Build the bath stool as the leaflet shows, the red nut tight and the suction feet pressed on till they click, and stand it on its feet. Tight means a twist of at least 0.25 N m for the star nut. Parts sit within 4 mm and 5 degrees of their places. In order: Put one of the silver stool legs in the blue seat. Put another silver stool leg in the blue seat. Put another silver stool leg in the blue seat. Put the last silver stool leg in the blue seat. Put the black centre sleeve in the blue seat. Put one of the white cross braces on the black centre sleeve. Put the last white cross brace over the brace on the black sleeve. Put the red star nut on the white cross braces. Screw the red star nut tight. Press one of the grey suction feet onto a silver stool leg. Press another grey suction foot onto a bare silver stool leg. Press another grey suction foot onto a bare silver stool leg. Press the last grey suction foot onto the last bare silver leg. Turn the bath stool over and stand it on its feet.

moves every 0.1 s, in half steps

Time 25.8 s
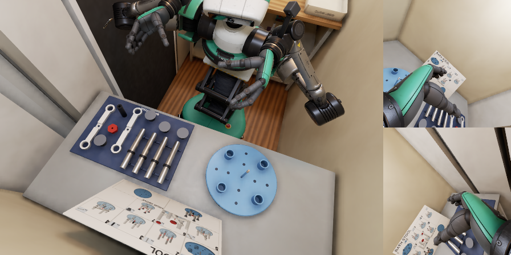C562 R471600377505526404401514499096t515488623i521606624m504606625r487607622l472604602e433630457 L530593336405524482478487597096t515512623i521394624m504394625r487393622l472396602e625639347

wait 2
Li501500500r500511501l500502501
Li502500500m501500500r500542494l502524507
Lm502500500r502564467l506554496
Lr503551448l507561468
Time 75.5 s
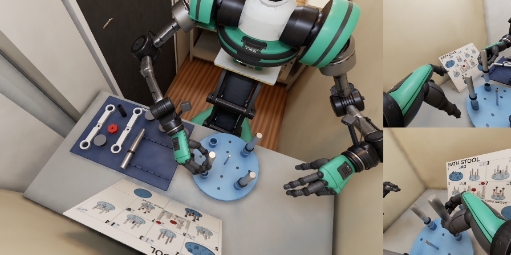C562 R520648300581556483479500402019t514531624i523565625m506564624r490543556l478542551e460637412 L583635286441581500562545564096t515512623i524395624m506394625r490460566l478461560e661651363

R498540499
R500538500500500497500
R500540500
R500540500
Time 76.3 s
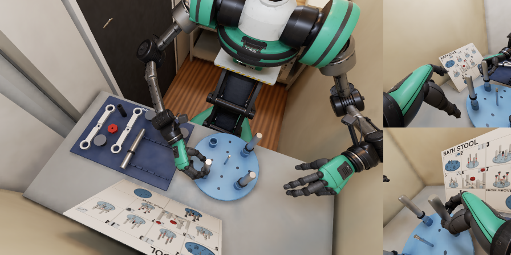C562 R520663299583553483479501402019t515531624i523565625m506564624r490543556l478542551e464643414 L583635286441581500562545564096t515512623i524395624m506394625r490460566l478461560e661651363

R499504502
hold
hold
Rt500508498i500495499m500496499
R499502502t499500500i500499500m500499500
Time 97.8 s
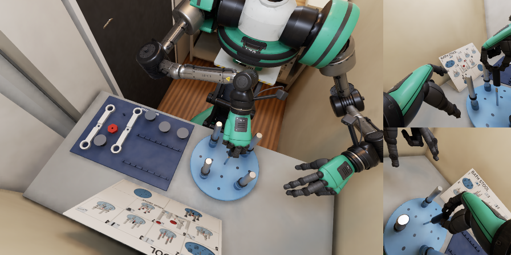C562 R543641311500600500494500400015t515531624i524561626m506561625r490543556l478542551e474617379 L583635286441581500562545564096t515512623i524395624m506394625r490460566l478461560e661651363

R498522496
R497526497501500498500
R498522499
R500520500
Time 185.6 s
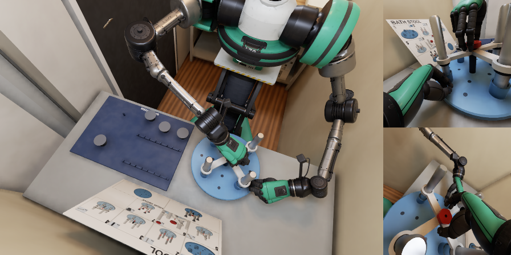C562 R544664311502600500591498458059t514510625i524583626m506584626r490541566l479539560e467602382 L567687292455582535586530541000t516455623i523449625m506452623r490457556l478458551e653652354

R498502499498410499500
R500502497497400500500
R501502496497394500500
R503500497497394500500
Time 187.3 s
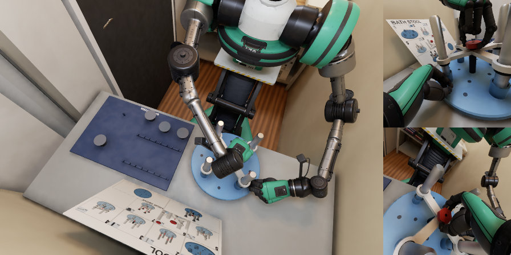C562 R544664311503600501562498578039t515519625i524573626m506573626r490541566l479539560e500608364 L567687292455582535586530541000t516455623i523449625m506452623r490457556l478458551e653652354

R498502499t501509498i499494499m500494498r500500497l500500497
R498502499500502500500t501513497i499492498m500493497l501500497
R498502499500510500500r500500497
R500500497500524500500t502513498i499491499m500492498r500500497l501501497
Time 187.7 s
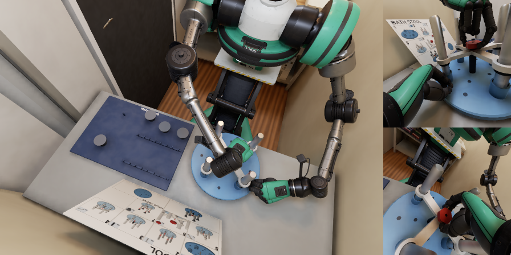C562 R544664311503600500566498575037t514520624i524572625m506572625r490541563l479539557e499608365 L567687292455582535586530541000t516455623i523449625m506452623r490457556l478458551e653652354

R500500497502552501500i499491499e440500518
R498502499503578500500r500500497l500500498
R498502499503590500500r500500497l500500498
R498502499501594498500e408500550
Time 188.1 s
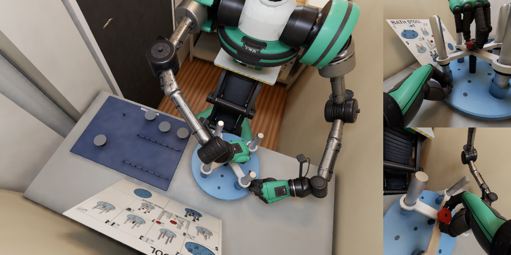C562 R544664311502600501596498529037t515520624i524572626m506571625r490540559l479540554e483609371 L567687292455582535586530541000t516455623i523449625m506452623r490457556l478458551e653652353

R498502499501594498500i499492498r500501497l500501498
R498502499503594497500e429480547
R498504499504592498500
R498504499503590500500r499501499l500501499
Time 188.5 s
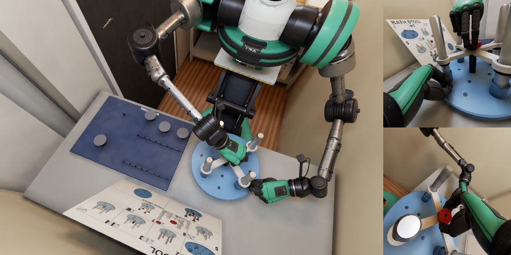C562 R544664311502600501593499462037t515519624i524571626m506571625r490541557l479540552e469605380 L567687292455582535586530541000t516455623i523449625m506452623r490457556l478458551e653652354

R500504500501584498500e476440519
R500504503501576498500e489446509
R500504503503574500500r500501499l500501499e491486508
R500504503503578500500e495524503
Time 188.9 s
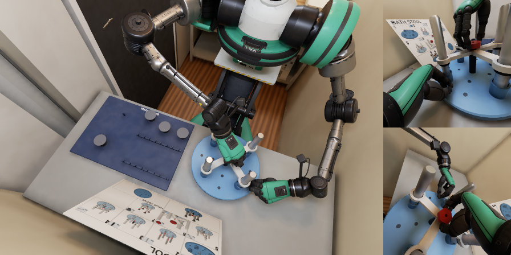C562 R543664311503600501557499418037t513520624i524571626m506571625r490542556l478542551e465596384 L567687292455582535586530541000t516455623i523449625m506452623r490457556l478458551e653652354

R500504500503578500500
R501502498500550500500t504514497
R503502500500520500500
hold
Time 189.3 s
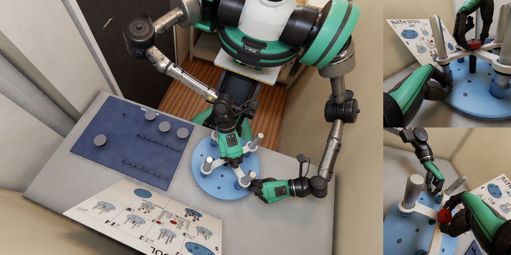C562 R543664311503600500530499405037t514520624i524571625m506571625r490543556l478542551e466599383 L567687292455582535586530541000t516455623i523449625m506452623r490457556l478458551e653652353

hold
Rt505517497i499491498m500491498l500500501
Rt506527493i498486497m500487496r500500501
R501502498502504501500t506531491i498484496m499485495
R501502498502524501500t506532491i498484496m499485495r500501500
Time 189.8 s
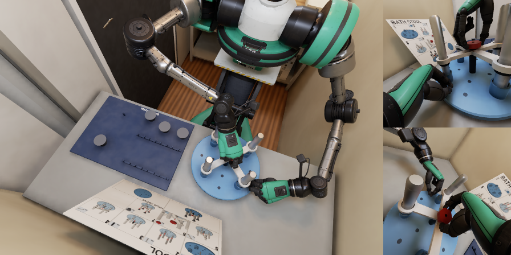C562 R543664311503600500527500404035t514520624i524571625m506570625r490543557l478542551e466599383 L567687292455582535586530541000t516455623i523449625m506452623r490457556l478458551e653652353

R501502498502544501500
R501502498503554500500i498484496l501500499
R503502497503558500500e532504475
R503502497503560500500
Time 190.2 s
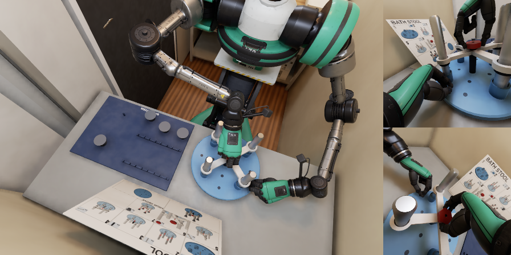C562 R543664311503600500488501401035t513520624i524570625m506570625r490544556l478542551e470601379 L567687292455582535586530541000t516455623i523449625m506452623r490457556l478458551e653652354

R501502498502558501500
R501502498502558501500t509532490
R500502497504556501500e542506472
R500502497504542501500
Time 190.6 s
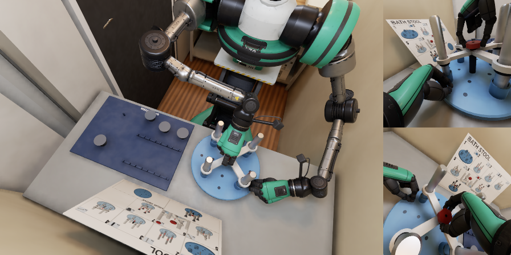C562 R543664311503600500451502413035t512520624i524570625m506570625r490544556l478542551e478603373 L567687292455582535586530541000t516455623i523449625m506452623r490457556l478458551e653652354

R501502498502526501500
hold
hold
Rt512532490
hold
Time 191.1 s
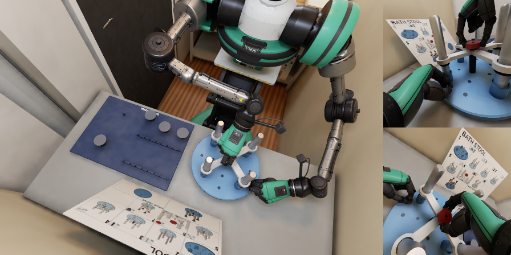C562 R543664311503600500445501417035t512520624i524570625m506571625r490544556l478542551e481603372 L567687292455582535586530541000t516455623i523449625m506452623r490457556l478458551e653652354

hold
R500502497503518500500
R500500497503532500500
R500500497501530498500
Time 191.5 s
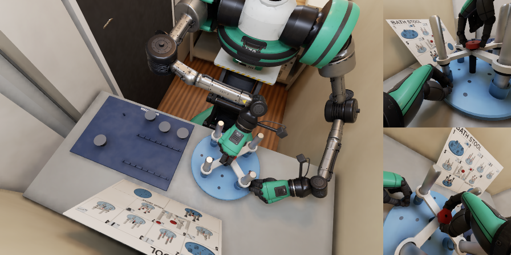C562 R543664311503600500434502424035t514520625i525570625m506571625r490544556l478542551e483604370 L567687292455582535586530541000t516455623i523449625m506452623r490457556l478458551e653652354

R500502497500520500500
R498502499502512501500
hold
hold
Rt510533490
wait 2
Rt505517496i498493498m500492497
Rt499500500i500499500m500499500
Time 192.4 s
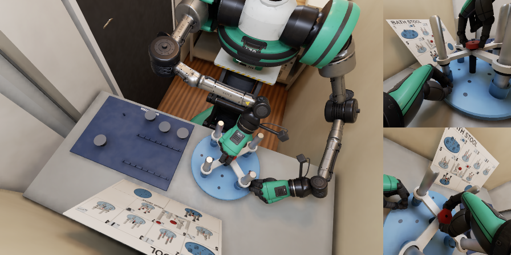C562 R543664311502600500430502428036t515519624i525569625m506571625r490544556l478542551e485605369 L567687292455582535586530541000t516455623i523449625m506452623r490457556l478458551e653652354

Rt500499500i500501500m500501500
Rt500499500i500502500m500501500
Rt501499500i500502500m500502500
Rt501498500i500503500m500503500
Rt501494500i499509500m500508500r500498503l500498503
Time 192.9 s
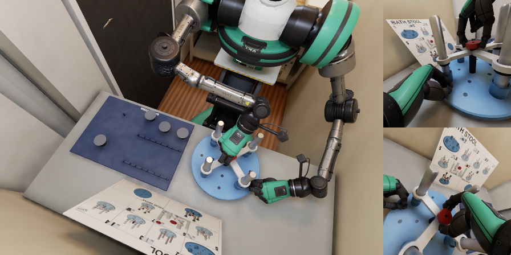C562 R543664311502600501429502429043t515516625i525573626m506575626r490544556l478542551e485605369 L567687292455582535586530541000t516455623i523449625m506452623r490457556l478458551e653652354

Rt500490500i499513500m500512500r500499504
Rt500492500r500498506l501498506
Rt500496500l500500504
Rr500500503l500500502
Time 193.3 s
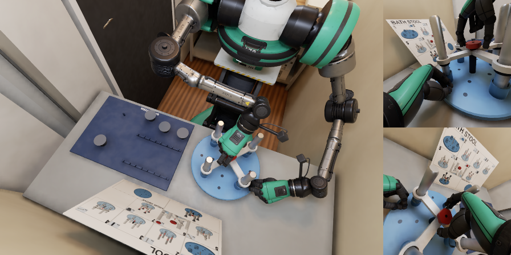C562 R543664311502600501429502429063t515508625i524585626m506585626r490541563l478540557e485605369 L567687292455582535586530541000t516455623i523449625m506452623r490457556l478458551e653652354

Rr500500502l500500502
Rt500501500r500500502
hold
Rr500499501l500500501
Rr500499501l500500501
Rr500499501
R498500499500498500500m500499500l501499501
R498500499500496500500t501508500i499496500m500496499l501500500
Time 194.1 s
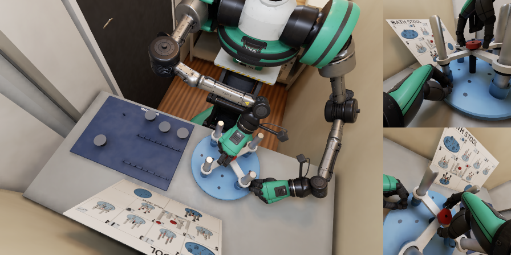C562 R543664311502600501430502429062t515508625i524585626m506585626r490540566l479539559e485605369 L567687292455582535586530541000t516455623i523449625m506452623r490457556l478458551e653652354

R500500500500492500500t500501500i500498500m500498500l500500501
R500500500500488500500t500506500i500496500m500496500l500500499
R498502499498482499500t500498500i500501500m500501500l500500501
R500502497498474499500i500501500m500501500e478488510
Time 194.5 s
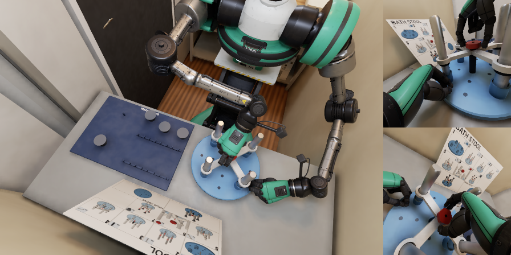C562 R543665311503600500438502421055t515512625i524582626m506582625r490540566l479539559e483604371 L567687292455582535586530541000t516455623i523449625m506452623r490457556l478458551e653652354

R500500497500476500500
hold
hold
hold
Rt500505500i500495500m500494500
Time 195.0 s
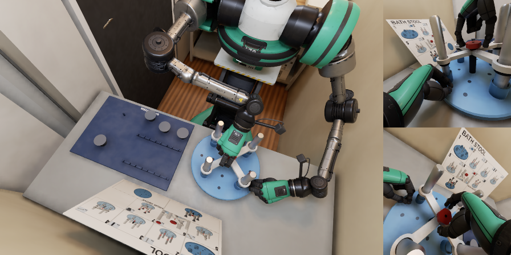C562 R543664311503600501445502417057t515511625i524583626m506583625r490540566l479539560e481603372 L567687292455582535586530541000t516455623i523449625m506452623r490457556l478458551e653652354

R501500498t500511500i500489500m500489500
Rt500511500i500488500m500488500
Rt500511500i500488500m500488500
Rt500502499i500500499m500500499l500500499
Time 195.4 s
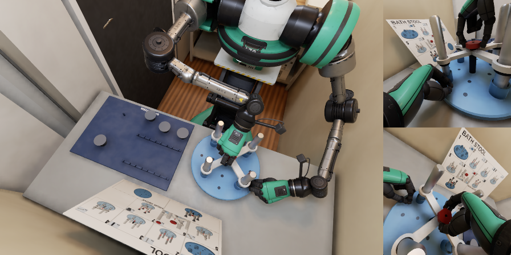C562 R543664311503600501445502417038t515518625i524571626m506571626r490540566l479539560e481603372 L567687292455582535586530541000t516455623i523449625m506452623r490457556l478458551e653652354

Rt501512497i499498499m500498498r500500498l500500498
Rt502524493i498493497m500493496r500500497l501500497
Rt502529492i498489497m500489496
R500500497500510500500i499489497r500500497l501501497
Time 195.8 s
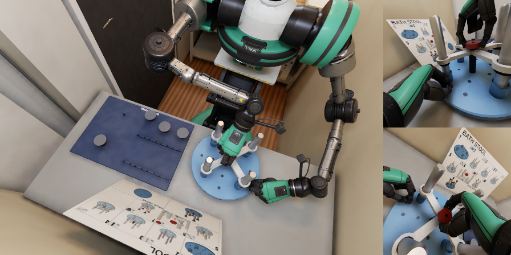C562 R543665311503600501444502417036t515520624i523572625m506572624r490540563l479539557e481603372 L567687292455582535586530541000t516455623i523449625m506452623r490457556l478458551e653652354

R500498497500528500500t503529492i499485497m499486496r500500497
R500498497500540500500l500500498
R500498497503544500500r500500497l500500498
R498498499503540500500t508529491i498487497l500500498
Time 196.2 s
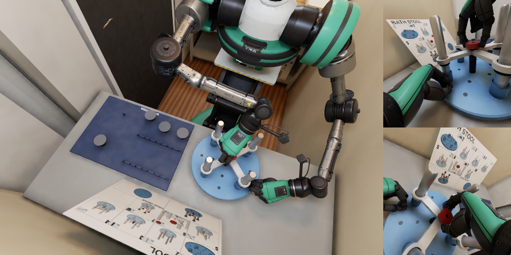C562 R544664311503600501424503435035t509521624i525570625m506572625r490540559l479540554e486605369 L567687292455582535586530541000t516455623i523449625m506452623r490457556l478458551e653652354

R497500500502528501500
R497500500502516501500t513529492m500485495r500501498l500501498
hold
hold
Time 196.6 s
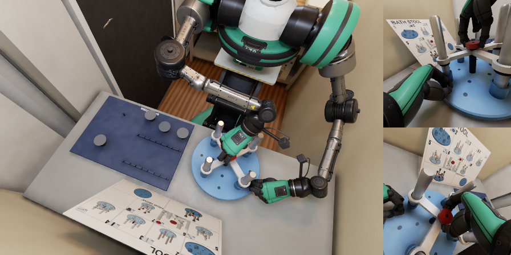C562 R544664311503600501418502443034t509521624i526570625m506572625r491541557l479541552e490606368 L567687292455582535586530541000t516455623i523449625m506452623r490457556l478458551e653652354

Rt514529491r499501499l500501499
hold
Rt515530491r499501499
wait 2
R498500499500518500500t514533489i496485495m499484494r500502499e512498495
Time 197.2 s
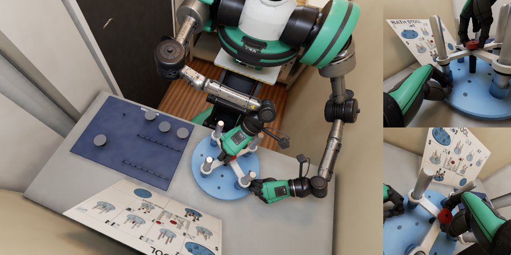C562 R544664311503600501418503443035t512521624i526570625m506572625r490542556l478542551e489606368 L567687292455582535586530541000t516455623i523449625m506452623r490457556l478458551e653652354

R500500500500532500500
R500500500500530500500i496484495e523500491
R500500500503520500500
hold
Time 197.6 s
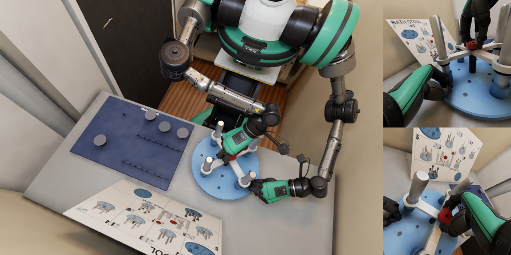C562 R544664311503600500409503458034t514521624i525570625m505571625r490543556l478542551e493606366 L567687292455582535586530541000t516455623i523449625m506452623r490457556l478458551e653652353

R500500500500506500500
hold
hold
hold
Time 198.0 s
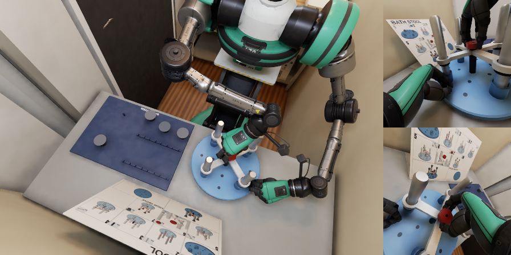C562 R544664311503600500409502459034t514521624i525570625m505571625r490543555l478542551e494606366 L567687292455582535586530541000t516455623i523449625m506452623r490457556l478458551e653652354

R500500500503522500500e519488493
R500500500503540500500
R500500500502536501500
R499500502500524500500t513533488
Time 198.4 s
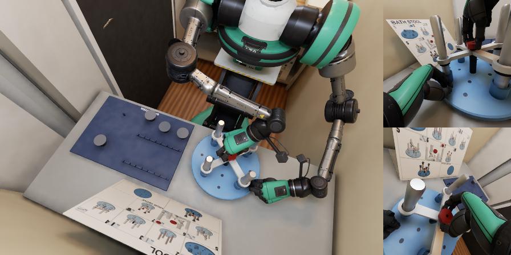C562 R544664311502600500403502477034t512521624i526569625m505572625r490543556l478542551e498606365 L567687292455582535586530541000t516455623i523449625m506452623r490457556l478458551e653652354

R497500500
hold
Rt516534488i495484495m500483494
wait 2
Rt509518496i498492498m500491497 L505498497
R497498500t499500500i501500500m499500500 L511484493
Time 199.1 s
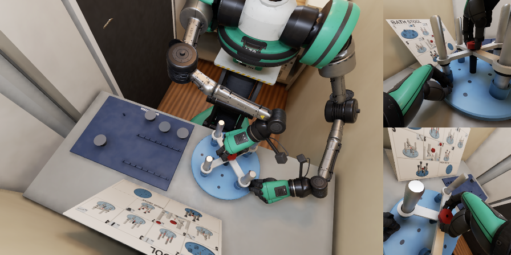C562 R544664311503600500402503480035t513521624i525570625m506572625r490543556l478542551e499606365 L568686292455582536587529541000t516455623i523449625m506452624r490457556l478458551e653651353

R497496500t499499500i501501500m500501500 L517464486
R500492500t500499500i500502500m500501500 L521452481
R502474501t501499500i500502500m500502500 L521456481
R502452501t501499500i500503500m500503500 L517466486
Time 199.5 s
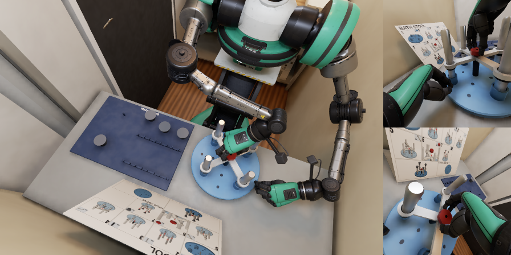C562 R544662311503600500402503481040t512518624i526572625m506574625r490543556l478542551e498605365 L572678288456582536587529541000t516455623i523449625m506452624r490457556l478458551e655648351

R500436500501502498500t501492500i499509500m500509500r500498504l501498502e496460499 L511480491
R496430502500502494500t502488500i499514500m501513500l500499503e489452501
R481442507497504485500t502487500i499514500m501513500r500498507l501498505
R460460516495506472500t502492500i499509500m501507500r500500504l500499504
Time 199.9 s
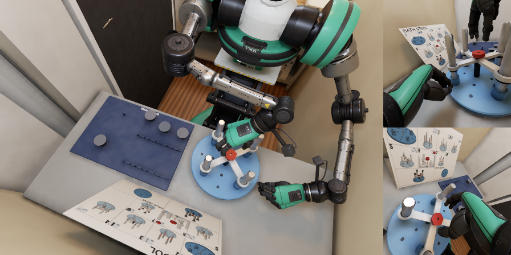C562 R542648312508600499402508483063t514507624i525585625m506587625r490541560l478540554e494598365 L573676287456582536587529541000t516455623i523449625m506452624r490457556l478458551e655647350

R434484528491510467500r500500504
R412500539490512471500r500500502l500500502
R404516545491512477500r500500502e386524576
R405524548493512481500r500500502l500500502e397520585
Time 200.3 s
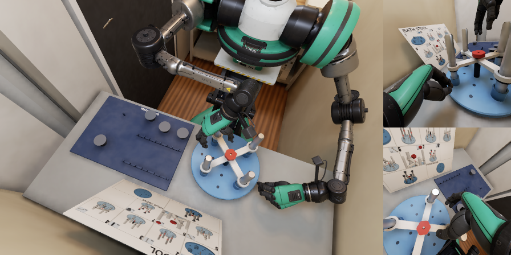C562 R526648319528595490404527489070t515504624i524589625m507589625r490541564l478540558e471602378 L573676287456582536587529541000t516455623i523449625m506452624r490457556l478458551e655647350

R409530549492514485500t500501500e411522590
R411534550492514488500r500499501l501500501e424520596
R414538553494514492500r500499501
R415538554493516496500
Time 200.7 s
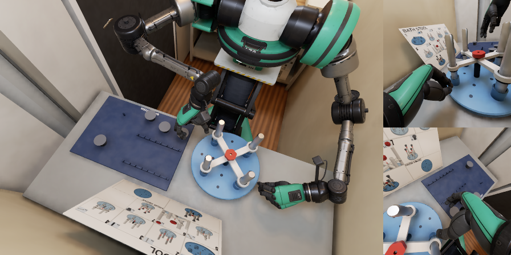C562 R508655330536591481407536497070t515504624i524589625m507589625r490540566l479539559e454606399 L573676287456582536587529541000t516455623i523449625m506452624r490457556l478458551e655647350

R418542557491518498500
R421542559492518501500
R425542565489518507500
R429540568488520511500
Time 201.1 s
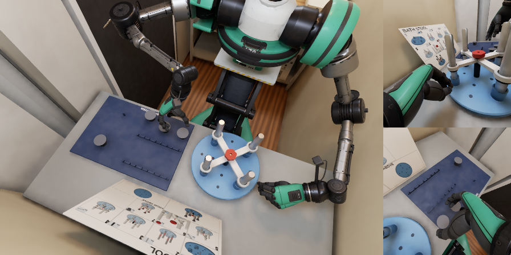C562 R490664342532590470407535506070t515504624i524589625m507589625r490540566l479540559e446609421 L573676287456582536587529541000t516455623i523449625m506452624r490457556l478458551e655647350

R437538572489520517500e487494586
R440538575488520524500e494494579
R444534573487518528500e498498574
R444530570488516529500e503498565
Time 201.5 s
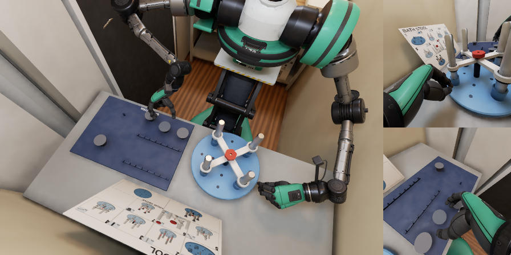C562 R477672358512590458404521517070t515504624i524589625m507589625r490540566l479540559e445608439 L573676287456582536587529541000t516455623i523449625m506452624r490457556l478458551e655647350

R443526564490512531500
R445524556491510529500
R455518541495508522500
R470512527497504513500
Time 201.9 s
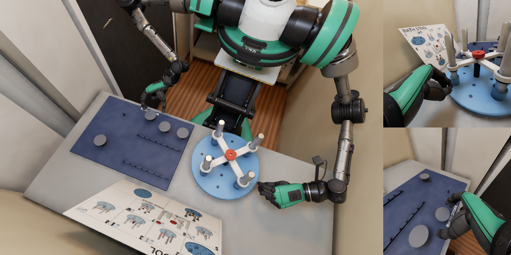C562 R465676369492587452403503523070t515504624i524589625m507589625r490540566l479540559e446607450 L573676287456582536587529541000t516455623i523449625m506452624r490457556l478458551e655648350

R484506513499502507500
hold
hold
hold
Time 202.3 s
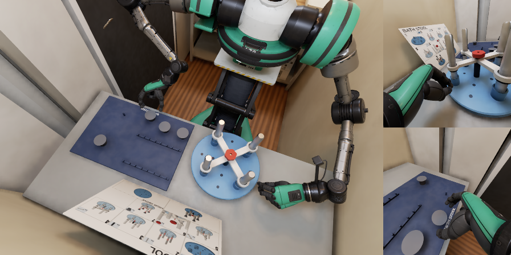C562 R463677371488587452403500524070t515504624i524589625m507589625r490540566l479540559e446607451 L573676287456582536587529541000t516455623i523449625m506452624r490457556l478458551e655648350

R499498502
hold
hold
hold
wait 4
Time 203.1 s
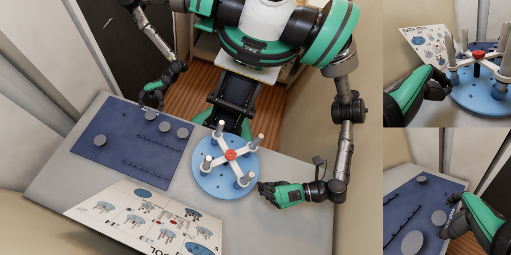C562 R462677371488587452403500524070t515504624i524589625m507589625r490540566l479540559e447607452 L573676287456582536587529541000t516455623i523449625m506452624r490457556l478458551e655648350

R496520499
R494538495499500502500
R493544489
R494544485
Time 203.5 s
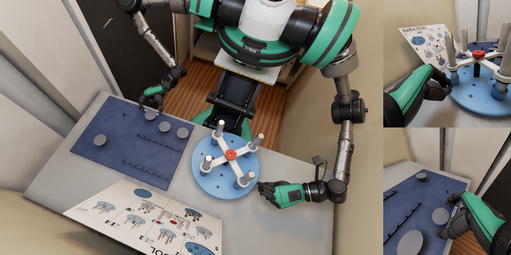C562 R461685370488587451403500524070t515504624i524589625m507589625r490540566l479540559e446609449 L573676287456582536587529541000t516455623i523449625m506452624r490457556l478458551e655648350

R494538485
R498532487
R498518493
hold
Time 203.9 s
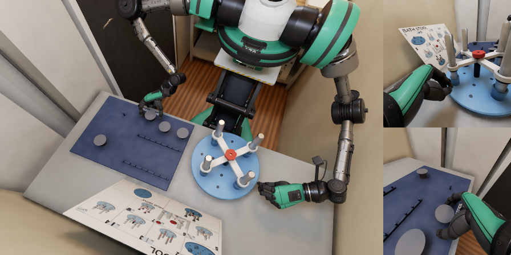C562 R460690367488587451403500524070t515504624i524589625m507589625r490540566l479540559e446613445 L573676287456582536587529541000t516455623i523449625m506452624r490457556l478458551e655648350

hold
hold
Rt500503500i500496500m500497500
Rt500509500i500490500m500492500
Rt500512500i500487500m500488500
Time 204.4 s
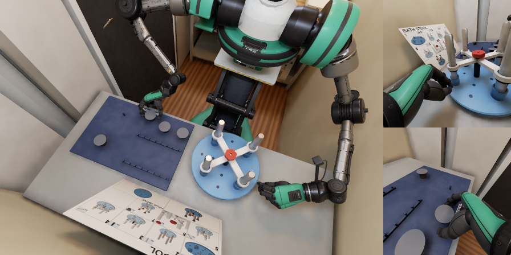C562 R460690367488587451403500524059t515510624i524583625m507584625r490540566l479540559e446613445 L573676287456582536587529541000t516455623i523449625m506452624r490457556l478458551e655647350

Rt500512500i500487500m500488500
Rt500510500i500488500m500488500
Rt500510500i500488500m500488500
Rt500509500i500496500m500490500
